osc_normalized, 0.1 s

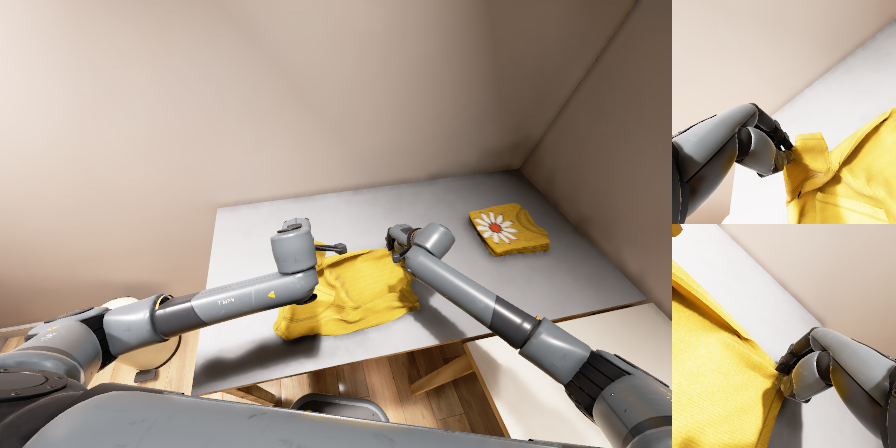R 580 -128 809, 2 0 -100, 92 39 2, 0, tips 18 42 121, 24 57 124, 6 57 123, -13 54 121. L 488 129 927, 10 2 -100, -95 -29 -10, 0, tips 17 -43 122, 24 -57 124, 6 -55 124, -13 -52 121. Base. Camera 126 8 1486, 62 7 -78, 11 -99 0

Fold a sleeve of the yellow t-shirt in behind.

[-0.004, -0.010, 0.006, 0.000, 0.000, 0.000, 0.99, 0.000, 0.000, 0.000, 0.000, 0.000, 0.000, 0.000, 0.000, 0.000, 0.000, 0.000, 0.000, -0.001, -0.005, -0.009, 0.000, 0.000, 0.000, 1.00, 0.000, 0.000, 0.000, 0.000, 0.000, 0.000, 0.000, 0.000, 0.000, 0.000, 0.000, 0.000, 0.000, 0.000, 0.000]
